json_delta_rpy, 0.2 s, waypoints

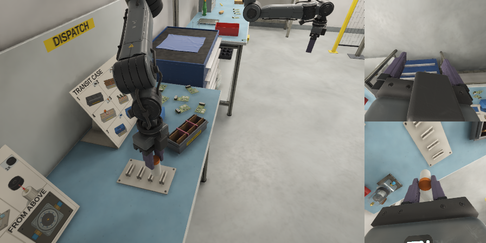R 166 -773 191, 0 -1 -100, 12 99 -1, 31. L 461 363 211, 0 0 -100, 0 -100 0, 94. Base. Camera 465 -1112 708, -39 66 -64, 86 51 -1

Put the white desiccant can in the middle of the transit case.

{"right": {"position": {"x": -7.8, "y": 37.0, "z": -5.0}, "rotation": {"roll": 0.4, "pitch": 0.3, "yaw": 0.1}, "grip": 0.28}, "left": {"position": {"x": -0.1, "y": 0.1, "z": 0.1}}}
